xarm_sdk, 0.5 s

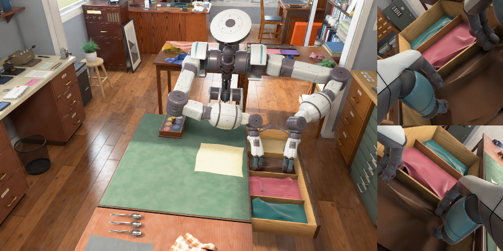R 643 207 729, -3 0 -100, 99 11 -3, 24, tips 22 36 153, 30 80 155, 6 80 155. L 629 377 725, -2 0 -100, -99 10 2, 24, tips 22 -36 153, 30 -80 155, 6 -80 155. Base. Camera 1984 13 1849, -83 -12 -55, -14 99 0
right.set_servo_cartesian([642.8, 207.0, 728.9, -178.4, 0.0, 96.5])
right.set_gripper_position(173)
right.move_thumb(21.5, 35.6, 153.3)
right.move_index(29.9, 80.1, 154.8)
right.move_middle(5.7, 80.2, 154.7)
left.set_servo_cartesian([629.5, 377.5, 725.1, 179.0, 0.1, -95.8])
left.set_gripper_position(173)
left.move_thumb(21.5, -35.8, 153.2)
left.move_index(29.9, -80.2, 155.1)
left.move_middle(5.9, -80.5, 154.7)
base.move(0.0, 0.0, 0.0)

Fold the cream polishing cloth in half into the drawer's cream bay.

right.set_servo_cartesian([646.0, 208.1, 745.7, -178.4, 0.0, 96.5])
right.set_gripper_position(171)
right.move_thumb(21.5, 35.1, 153.1)
right.move_index(29.4, 80.5, 154.8)
right.move_middle(5.7, 80.1, 154.7)
left.set_servo_cartesian([630.6, 378.3, 741.1, 179.0, 0.2, -95.8])
left.set_gripper_position(171)
left.move_thumb(21.6, -36.0, 153.3)
left.move_index(30.0, -80.7, 155.0)
left.move_middle(5.9, -81.2, 154.1)
base.move(0.0, 0.1, 0.0)
